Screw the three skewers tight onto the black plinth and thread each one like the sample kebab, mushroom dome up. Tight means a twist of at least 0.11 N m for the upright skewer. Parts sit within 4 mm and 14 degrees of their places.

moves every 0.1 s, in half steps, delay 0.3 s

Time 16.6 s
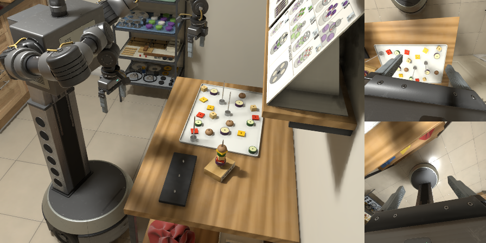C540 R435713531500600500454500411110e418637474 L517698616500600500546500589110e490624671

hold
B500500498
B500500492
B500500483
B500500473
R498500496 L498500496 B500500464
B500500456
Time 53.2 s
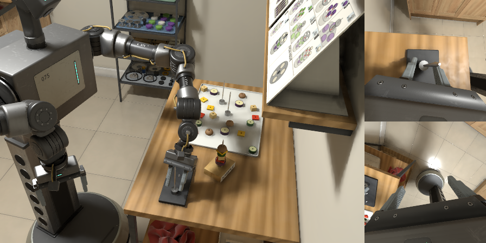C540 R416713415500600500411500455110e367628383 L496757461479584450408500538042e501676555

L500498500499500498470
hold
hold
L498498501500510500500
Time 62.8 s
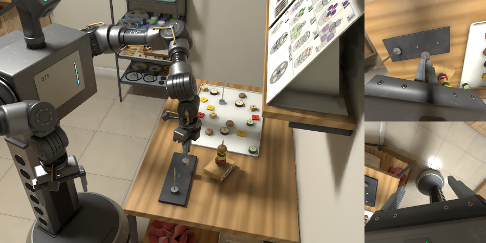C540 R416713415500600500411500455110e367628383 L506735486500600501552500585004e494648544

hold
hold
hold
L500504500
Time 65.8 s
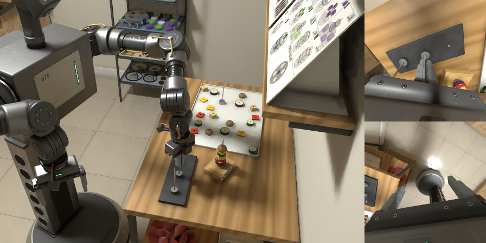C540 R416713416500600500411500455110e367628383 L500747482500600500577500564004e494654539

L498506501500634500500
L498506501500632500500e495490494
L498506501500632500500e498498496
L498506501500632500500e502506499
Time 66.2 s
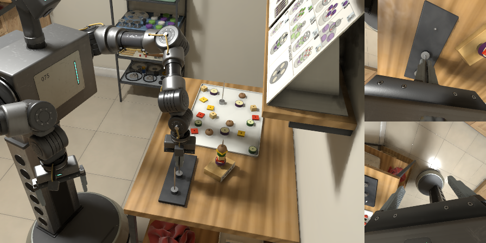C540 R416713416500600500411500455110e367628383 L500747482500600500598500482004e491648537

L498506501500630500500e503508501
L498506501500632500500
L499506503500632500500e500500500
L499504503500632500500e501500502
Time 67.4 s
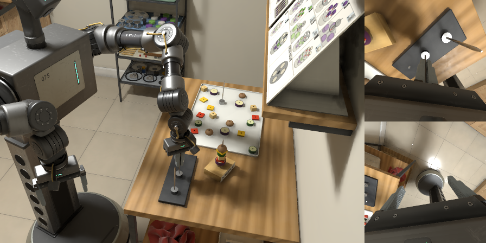C540 R416713416500600500411500455110e367628383 L500747483500600500405500470004e490646536

L500504500500630500500e500502500
L500504500500632500500
L500504500500632500500
L500504500500632500500
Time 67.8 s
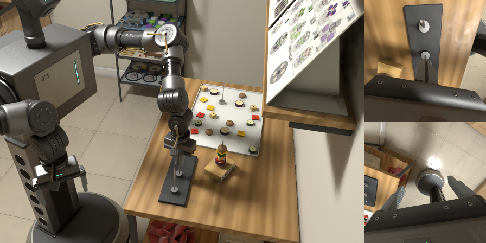C540 R416713416500600500411500455110e367628383 L500747483500600500416500555004e490647536

L500504500500624500500
L498504501500582500500
L498504501500536500500
hold
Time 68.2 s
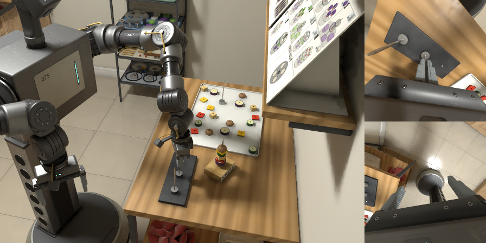C540 R416713416500600500411500455110e367628383 L501747483500600500489500599004e489643535

L498504501500502500500
hold
hold
L498504501500500500514
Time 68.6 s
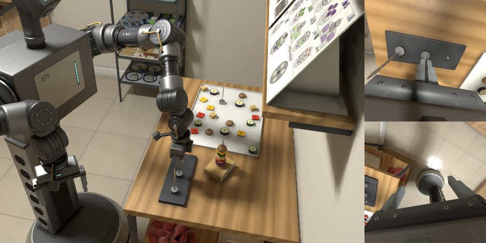C540 R416713416500600500411500455110e367628383 L501747482500600500525500597004e487641534

L498504501500500500509
hold
hold
hold
hold
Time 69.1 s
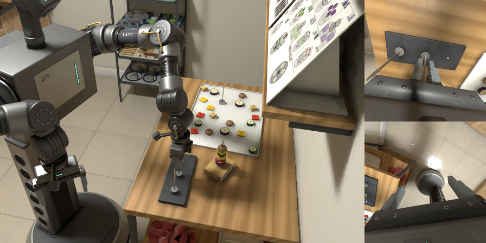C540 R416713416500600500411500455110e367628383 L500748483500600500525500597018e487641534

L500498500500474500500
L500498500500428500500
L500500500500390500500
L500500500500374500500
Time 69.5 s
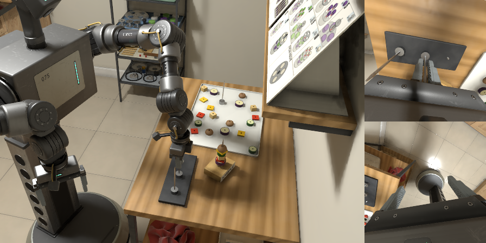C540 R416713416500600500411500455110e367628383 L500747483500600500524500597013e487641534

L500500500500370500500
L500500500500372500500
L500500500500372500500
L498500501500372500500
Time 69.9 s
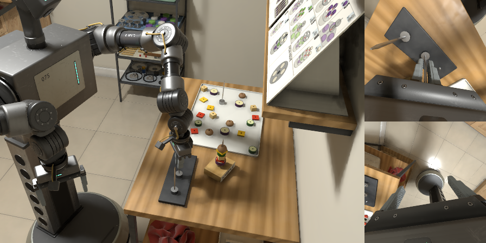C540 R416713416500600500411500455110e367628383 L500747482500600500454500589013e490645536

L498502501500370500500
L501500502500372500500
L500500500500372500500
L500500500500372500500e503512503
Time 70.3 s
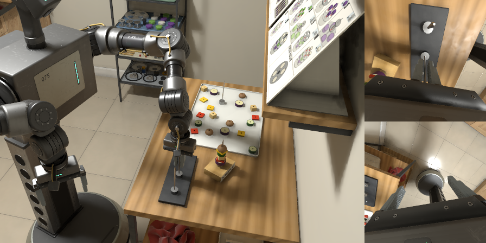C540 R416713416500600500411500455110e367628383 L500747482500600500402500521013e492652538

L500502500500370500500e502502504
L500500500500370500500e499496498
L500498500500370500500e499496498
L500498500500372500500e499498498
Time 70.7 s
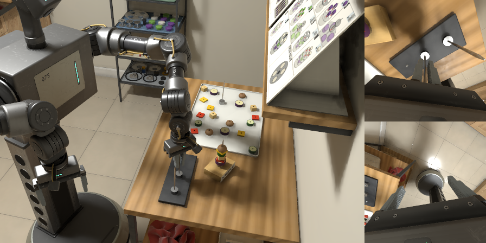C540 R416713416500600500411500455110e367628383 L500747482500600500421500439013e494657540

L500500500500372500500e498500496
L498500501500372500500e499500498
L500500500500372500500e499500498
L501500502500370500500e499498498
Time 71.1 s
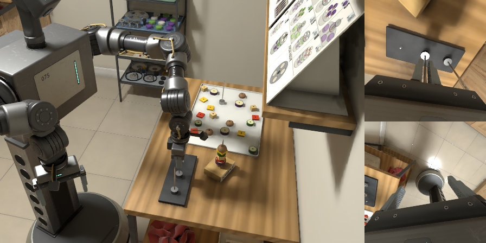C540 R416713416500600500411500455110e367628383 L500747482500600500497500400013e494656539

L501500502500372500500e500500500
L498500501500372500500e499498498
L498500501500370500500e500502500
L500500500500372500500e499500498
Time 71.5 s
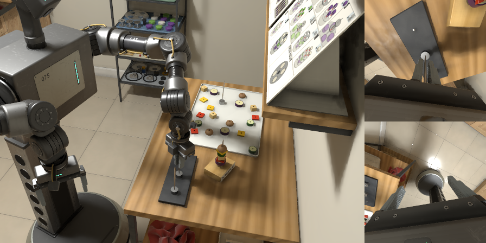C540 R416713416500600500411500455110e367628383 L500747482500600500574500433013e494656539

L500500500500372500500e500502500
L500500500500370500500e500502500
L500498500500370500500
L500500500500372500500e505518506
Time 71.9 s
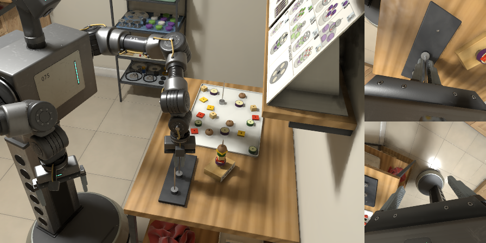C540 R416713416500600500411500455110e367628383 L500747482500600500599500514013e494656539

L500500500498396501487
L501500502500444500500
Le500496500
hold
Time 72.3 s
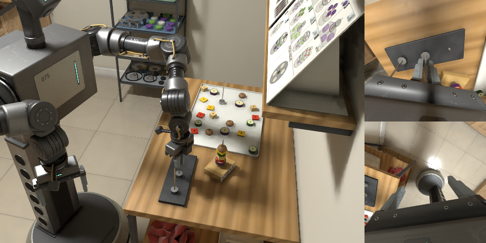C540 R416713416500600500411500455110e367628383 L500747482500600500553500585013e495658540

L500500500500526500500
L500500500500572500500
L500500500500612500500e492474493
L500500500500628500500
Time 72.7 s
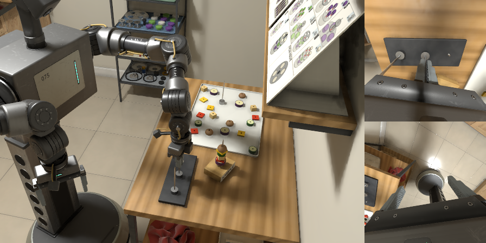C540 R416713416500600500411500455110e367628383 L500747482500600500541500591004e495659540

L500500500500630500500
L500500500500630500500e489468490
L500500500500630500500
L500500500500630500500
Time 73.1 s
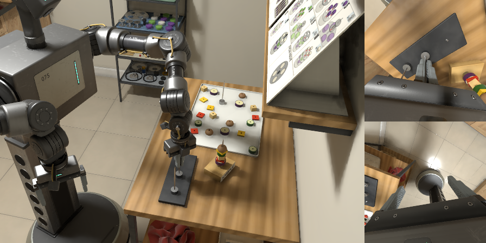C540 R416713416500600500411500455110e367628383 L500747483500600500591500541004e494655539

L500500500500628500500
L500498500500628500500
L500498500500630500500e495492494
L500498500499628498500
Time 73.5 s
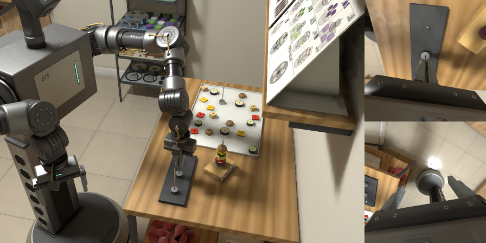C540 R416713416500600500411500455110e367628383 L500747482500600500590500456004e492649537

L500498500500628500500e501500502
L500498500500628500500e500500500
L500498500500628500500e503506503
L500498500499630498500e500500500
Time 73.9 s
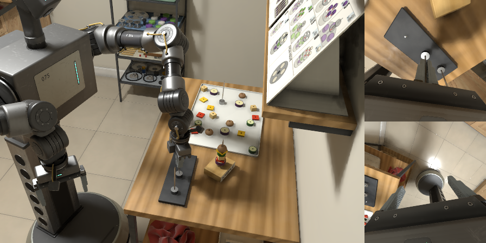C540 R416713416500600500411500455110e367628383 L500747482500600500524500403004e490647536

L500498500500628500500e501502502
L500498500500630500500e500500500
L500498500500630500500e501498502
L500498500500630500500e501498502
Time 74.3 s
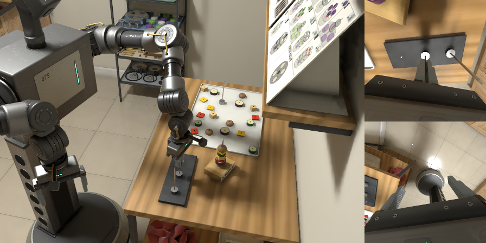C540 R416713416500600500411500455110e367628383 L500747482500600500441500419004e490647536

L500498500500628500500
L500498500500628500500e498496501
L498498501500628500500e502502504
L500498500500628500500e503502505
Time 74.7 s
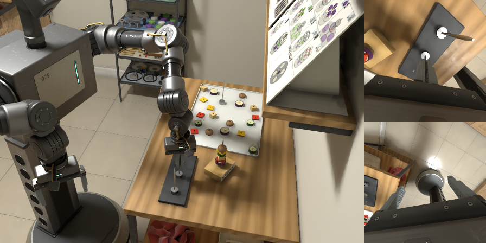C540 R416713416500600500411500455110e367628383 L500748482500600500400500494004e490647536

L500498500500628500500e500498500
L500498500500630500500
L500498500500628500500
L500498500500630500500
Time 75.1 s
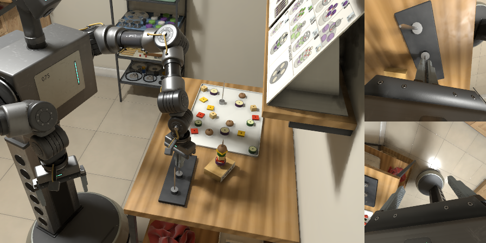C540 R416713416500600500411500455110e367628383 L500748482500600500431500572004e490647536

L500498500500604500500
L500498500500558500500
hold
hold
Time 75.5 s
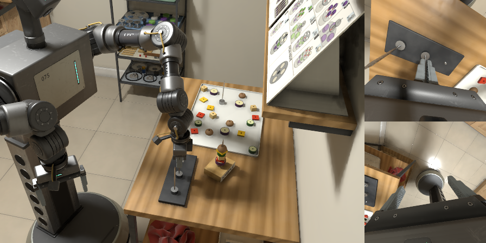C540 R416713416500600500411500455110e367628383 L500748482500600500511500599004e488643535

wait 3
L500496500
hold
hold
L500496500500500500515
L500496500500500500509
hold
hold
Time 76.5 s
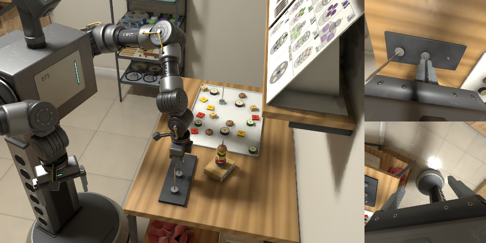C540 R416713416500600500411500455110e367628383 L500748482500600500525500597004e487642534

hold
hold
L498500501500474500500
L498500501500428500500
L500500500500388500500
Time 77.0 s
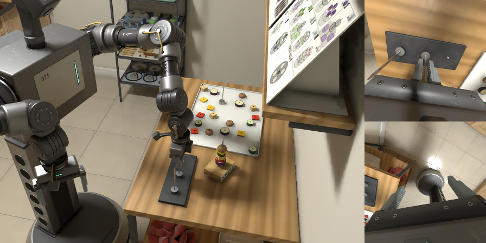C540 R416713416500600500411500455110e367628383 L500747482500600500525500597013e487642534

L501500502500374500500
L501500502500370500500
L500500500500372500500
L500500500500372500500
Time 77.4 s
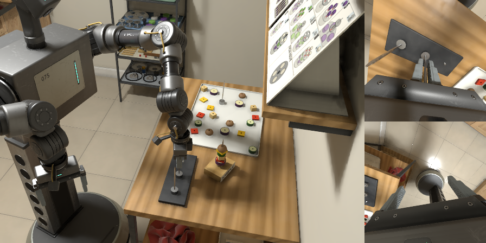C540 R416713416500600500411500455110e367628383 L500747482500600500485500599013e489644535

L498500501500372500500
L500500500500370500500
L500500500500372500500
L500500500500374500500e506524504
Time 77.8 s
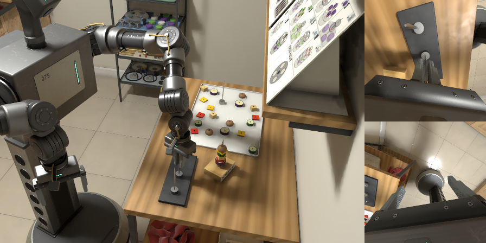C540 R416713416500600500411500455110e367628383 L500747482500600500414500552013e492650538

L500500500500372500500e503510501
L500500500500372500500e500500500
L498500501500372500500e499500498
L498500501500372500500e499500498
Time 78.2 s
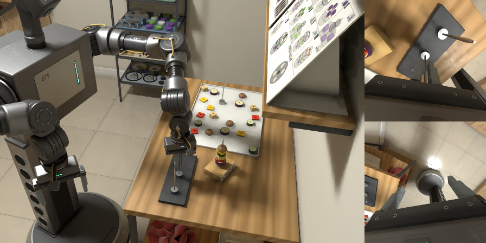C540 R416713416500600500411500455110e367628383 L500747482500600500406500467013e494656539

L500498500500372500500e500500500
L501500502500370500500e498498496
L501500502500370500500e500500500
L500498500500372500500e499498498
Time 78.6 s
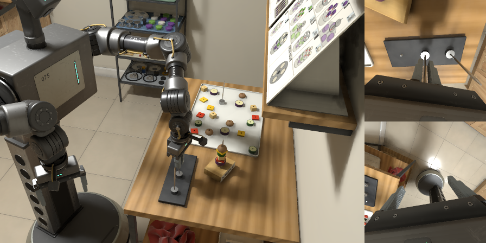C540 R416713416500600500411500455110e367628383 L500747482500600500464500407013e494656539

L500500500500372500500e499500498
L500500500500372500500e499500498
L500500500500372500500e499500498
L500498500500372500500e500502500
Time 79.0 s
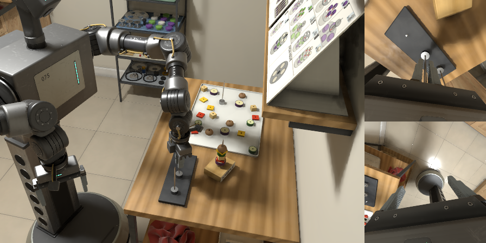C540 R416713416500600500411500455110e367628383 L500747483500600500549500413013e494656540

L498500501500370500500e499500498
L498500501500370500500e498498496
L500500500500372500500e500498500
L500500500500372500500
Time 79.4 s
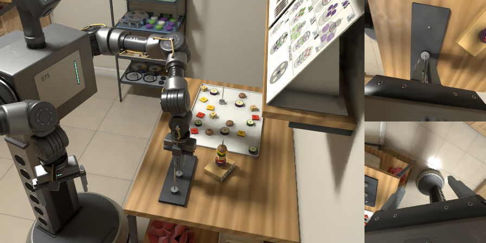C540 R416713416500600500411500455110e367628383 L500747482500600500598500481013e494656539

L500500500500372500500
L501500502500396500487e505518506
L501500502500444500500
L498500501500482500500
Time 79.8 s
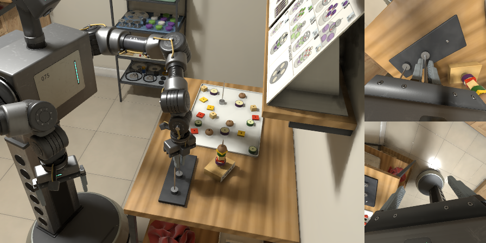C540 R416713416500600500411500455110e367628383 L500747482500600500577500563013e494657539

hold
hold
hold
L498500501500528500500
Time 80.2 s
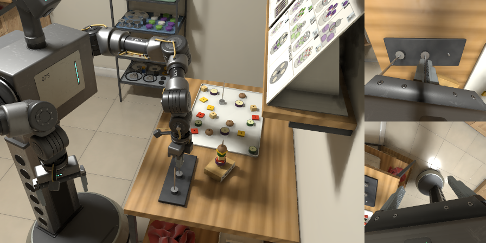C540 R416713416500600500411500455110e367628383 L500747482500600500540500592005e495659540

L500500500500574500500
L500500500500612500500
L500500500500628500500e492472493
L500500500500628500500
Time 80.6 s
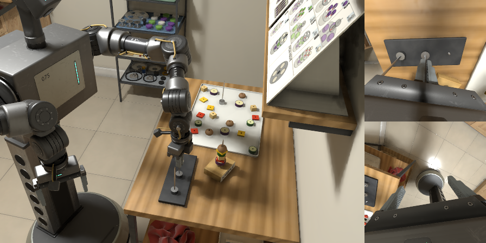C540 R416713416500600500411500455110e367628383 L500747482500600500550500587004e495659540

L500500500500628500500
L500500500500630500500e490470492
L500500500500628500500
L500500500500628500500
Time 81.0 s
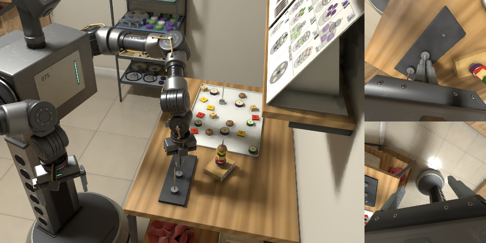C540 R416713416500600500411500455110e367628383 L500747482500600500598500520004e494654539

L500500500500628500500
L500500500500630500500
L500498500500630500500e497492497
L500498500500628500500e501502502
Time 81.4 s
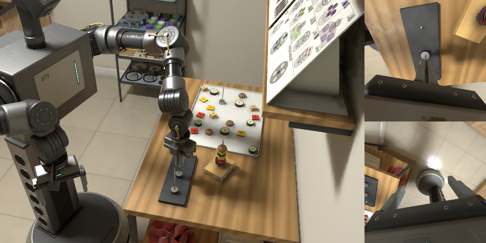C540 R416713416500600500411500455110e367628383 L500747482500600500578500438004e492649537

L500498500500628500500
L500498500500628500500e498494501
L500498500500628500500e500498500
L500498500500630500500e503504503
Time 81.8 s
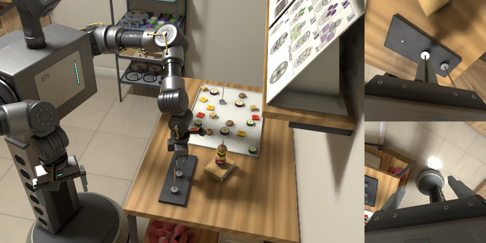C540 R416713416500600500411500455110e367628383 L500747482500600500502500400004e491647536

L500498500500628500500e501500502
L500498500500628500500e501500502
L500498500500630500500e500500500
L500498500500630500500e500500500
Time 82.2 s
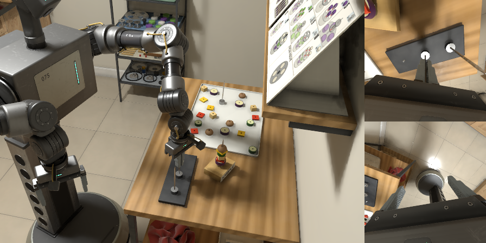C540 R416713416500600500411500455110e367628383 L500747483500600500425500434004e490646536

L500498500500630500500e501500502
L500498500500628500500e500500500
L500498500500628500500e500500500
L500498500500630500500e497494499
